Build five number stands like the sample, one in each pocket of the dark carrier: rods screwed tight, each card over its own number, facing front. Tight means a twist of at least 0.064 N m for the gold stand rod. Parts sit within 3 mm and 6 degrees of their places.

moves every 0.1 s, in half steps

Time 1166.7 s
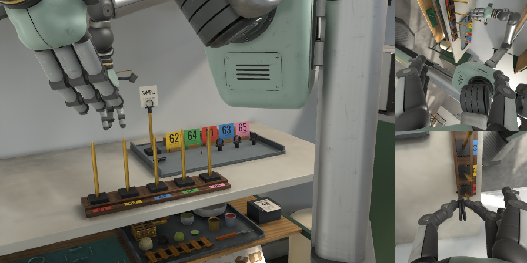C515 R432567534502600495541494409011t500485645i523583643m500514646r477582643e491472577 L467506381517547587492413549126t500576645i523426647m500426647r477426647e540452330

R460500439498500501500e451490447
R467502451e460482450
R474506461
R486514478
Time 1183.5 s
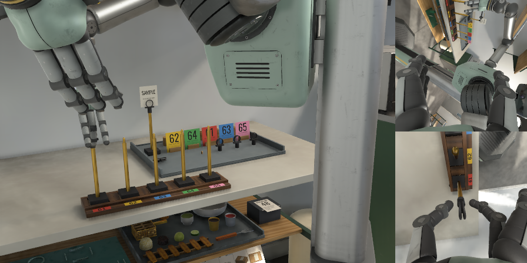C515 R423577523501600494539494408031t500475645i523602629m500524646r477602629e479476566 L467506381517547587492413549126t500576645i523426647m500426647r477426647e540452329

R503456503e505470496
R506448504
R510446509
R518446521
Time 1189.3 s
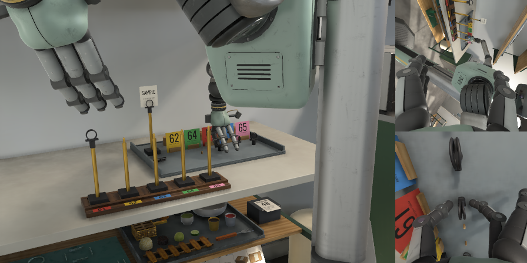C515 R517622642500600499542500409030t500476645i523602629m500523646r477602629e554500599 L467506381517547587492413549126t500576645i523426647m500426647r477426647e540452329

hold
Rt500505500m500495500
Rt500505500m500495500
Rt500505500m500495500
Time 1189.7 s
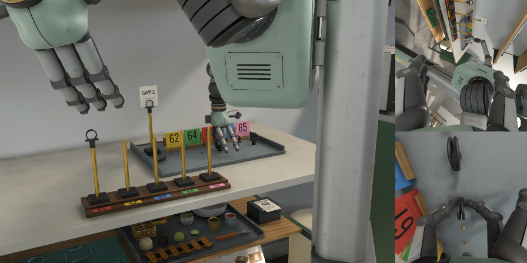C515 R518622641500600499542500409018t500481645i523602629m500517647r477602629e555500599 L467506381517547587492413549126t500576645i523426647m500426647r477426647e540452329

Rt500505500m500495500
Rt500505500m500495500
Rt500505500m500495500
Rt500502499i500500501m500496498r500499501
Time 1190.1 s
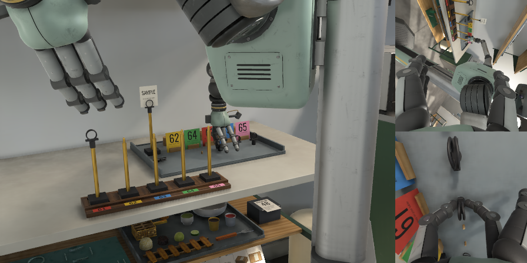C515 R518622641500600499542500409012t500485645i523602629m500514647r477602629e555500599 L467506381517547587492413549126t500576645i523426647m500426647r477426647e540452329

Rt500505498i500496503m500491496r500495504
Rt500508496i500494505m500487494r500494505
Rt500507497i500491507m500488495r500494505
R502498499t500507497i500494504r500494505
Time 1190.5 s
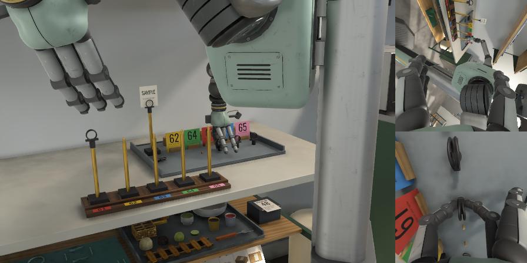C515 R518622641500600499542500409010t500485645i523592638m500513646r477597634e555500599 L467506381517547587492413549126t500576645i523426647m500426647r477426647e540452329

Ri500497502m500489496r500494505
Rt500506498m500490497r500493505
Ri500502499r500493504
Rr500495503
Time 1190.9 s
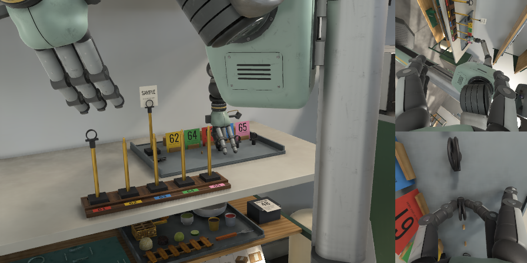C515 R518622642500600499542500409011t500485645i523587641m500514647r477588640e555500599 L467506381517547587492413549126t500576645i523426647m500426647r477426647e540452329

Rt500505498m500491496r500495503
R502496499r500495503
R504492498
R504488498
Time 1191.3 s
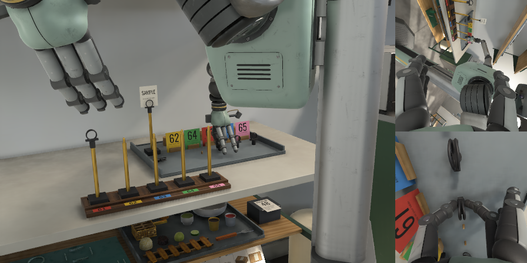C515 R518622642500600499542500409011t500485645i523589640m500513646r477583643e555500599 L467506381517547587492413549126t500576645i523426647m500426647r477426647e540452329

R503486497i500501499m500491497
R501484497
R502482499
R502482499i500503498
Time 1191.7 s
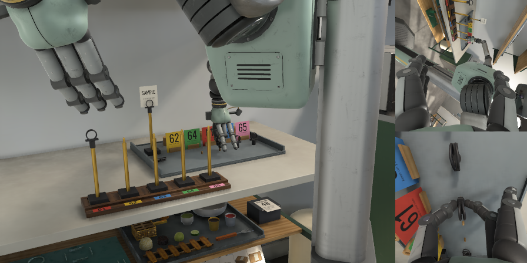C515 R518619641500600499542500409011t500485645i523587641m500513647r477583643e557499599 L467506381517547587492413549126t500576645i523426647m500426647r477426647e540452329

R500482500
R500486500
R502490499
hold
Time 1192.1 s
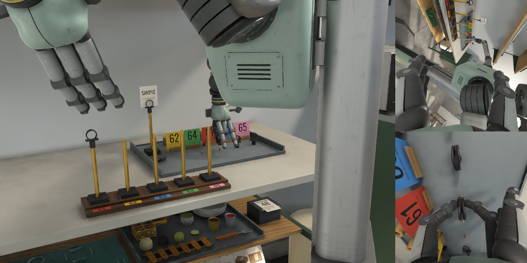C515 R518616642500600499542500409011t500485645i523589640m500513647r477583643e559498599 L467506381517547587492413549126t500576645i523426647m500426647r477426647e540452329

hold
hold
R498496495
R492494492
R487488486
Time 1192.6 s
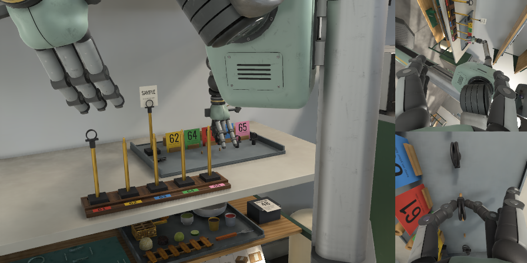C515 R517616641500600500542500409011t500485645i523590640m500513647r477583643e559498599 L467506381517547587492413549126t500576645i523426647m500426647r477426647e540452329

R480484478
R473480473
R466476467499500498500
R458474459497500499500
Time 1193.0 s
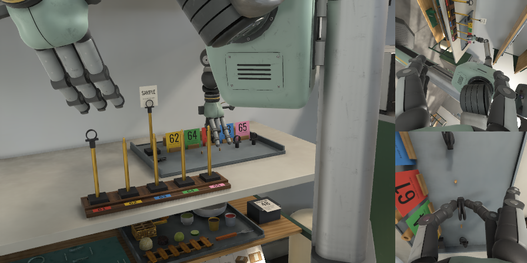C515 R510611635500600499542499409011t500485645i523590640m500513647r477583643e559497599 L467506381517547587492413549126t500576645i523426647m500426647r477426647e540452329

R450474452497500499500
R445474445
R442474443
R442474443
